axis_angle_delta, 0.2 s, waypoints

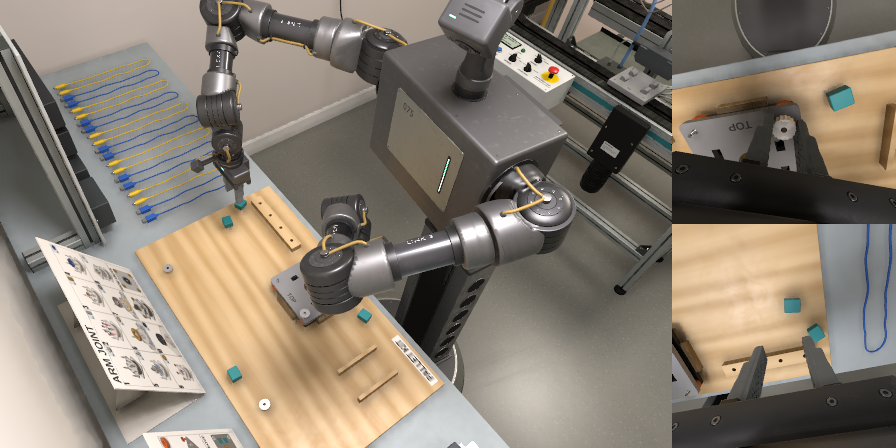R 420 -353 158, 1 0 -100, 14 -99 0, 42. L 264 -8 83, 0 0 -100, 27 96 0, 24. Base. Camera 715 572 1250, -35 -51 -79, -87 49 7

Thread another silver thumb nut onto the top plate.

right position: 0.0 0.0 0.0; rotation: -0.78 -0.60 -0.18 0.1
left position: 0.0 0.0 0.0; rotation: -0.77 -0.10 -0.63 0.2; gripper: 0.0
base: 0.0 0.0 0.0
